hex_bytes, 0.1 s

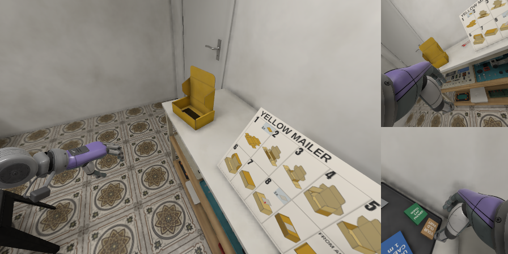R 643 427 145, 0 100 0, 92 0 39, 64, tips 15 7 125, 21 86 126, 4 86 125, -12 87 121. L -266 424 277, 16 97 20, -61 26 -75, 56, tips 15 -12 125, 21 -82 125, 4 -83 126, -13 -82 122. Base. Camera 1314, 0 66 75, 100 0 0

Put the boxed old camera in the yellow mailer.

7FC8018228008008004E97FE7E380080082480080081C7FA8018238008008008008008008006AE800800800800800800800800800800800800800800800
